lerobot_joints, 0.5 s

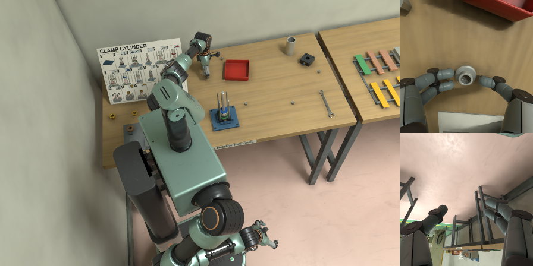R joints -46 -1 122 9 -46 -108, 284 -207 786, 51 12 -85, -23 97 0, 70, tips 0 -44 145, 12 43 147, -12 43 147. L joints 26 52 38 46 -81 35, 412 702 863, 0 0 -100, -27 -96 0, 40, tips 0 29 130, 12 -28 130, -12 -28 131. Torso joints 784. Base. Camera -49 -563 2317, 15 53 -84, 91 -40 -9
{"right_j1.pos": -45.5, "right_j2.pos": -0.6, "right_j3.pos": 122.2, "right_j4.pos": 9.3, "right_j5.pos": -45.8, "right_j6.pos": -108.4, "right_grip.pos": 55, "right_thumb_x.pos": 0.0, "right_thumb_y.pos": -44.1, "right_thumb_z.pos": 145.4, "right_index_x.pos": 11.5, "right_index_y.pos": 42.8, "right_index_z.pos": 146.5, "right_middle_x.pos": -11.5, "right_middle_y.pos": 42.6, "right_middle_z.pos": 146.7, "left_j1.pos": 26.3, "left_j2.pos": 52.1, "left_j3.pos": 38.1, "left_j4.pos": 46.0, "left_j5.pos": -80.5, "left_j6.pos": 35.4, "left_grip.pos": 32, "left_thumb_x.pos": 0.0, "left_thumb_y.pos": 29.4, "left_thumb_z.pos": 129.6, "left_index_x.pos": 11.5, "left_index_y.pos": -27.9, "left_index_z.pos": 130.4, "left_middle_x.pos": -11.5, "left_middle_y.pos": -28.0, "left_middle_z.pos": 130.9, "t1.pos": 783.9, "forward.pos": 0.0, "left.pos": 0.0, "turn_left.pos": 0.0}

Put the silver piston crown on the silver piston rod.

{"right_j1.pos": -45.5, "right_j2.pos": -0.6, "right_j3.pos": 122.2, "right_j4.pos": 9.3, "right_j5.pos": -45.8, "right_j6.pos": -108.4, "right_grip.pos": 55, "right_thumb_x.pos": 0.0, "right_thumb_y.pos": -43.4, "right_thumb_z.pos": 145.1, "right_index_x.pos": 11.5, "right_index_y.pos": 42.6, "right_index_z.pos": 146.6, "right_middle_x.pos": -11.5, "right_middle_y.pos": 42.5, "right_middle_z.pos": 146.7, "left_j1.pos": 27.6, "left_j2.pos": 51.2, "left_j3.pos": 35.6, "left_j4.pos": 44.7, "left_j5.pos": -79.2, "left_j6.pos": 34.3, "left_grip.pos": 32, "left_thumb_x.pos": 0.0, "left_thumb_y.pos": 28.9, "left_thumb_z.pos": 129.6, "left_index_x.pos": 11.5, "left_index_y.pos": -28.0, "left_index_z.pos": 130.3, "left_middle_x.pos": -11.5, "left_middle_y.pos": -27.7, "left_middle_z.pos": 130.8, "t1.pos": 783.9, "forward.pos": 0.0, "left.pos": -0.1, "turn_left.pos": 0.0}
